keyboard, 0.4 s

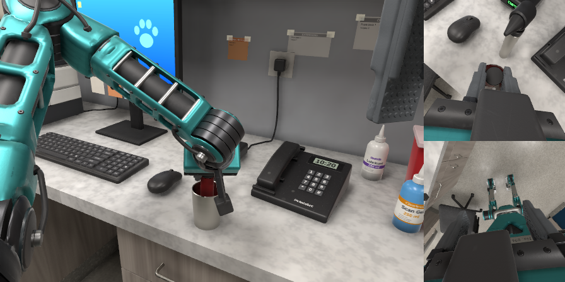R 125 45 126, 0 100 0, 30 0 -95, 94. L -2 303 553, -7 69 72, 100 2 7, 29. Camera 423, 1 39 92, 100 -2 0

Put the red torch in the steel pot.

L> d1 f21 w1 x29
